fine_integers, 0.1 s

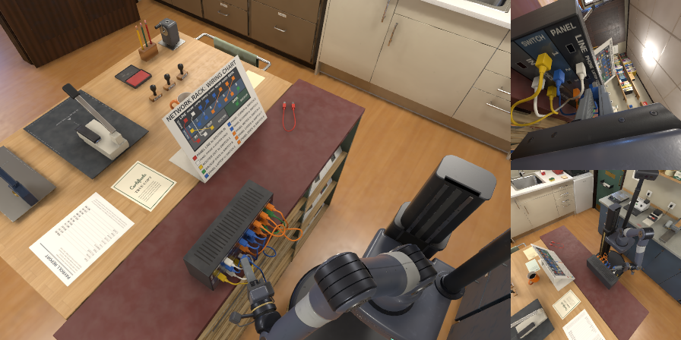R 288 -387 1005, -54 -84 0, 0 0 100, 13. Base. Camera 574 -153 2005, -47 -33 -82, -58 82 0
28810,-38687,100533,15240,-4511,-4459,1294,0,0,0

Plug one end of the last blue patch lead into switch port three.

28597,-39165,100394,15210,-4642,-4600,0,-2,1,0
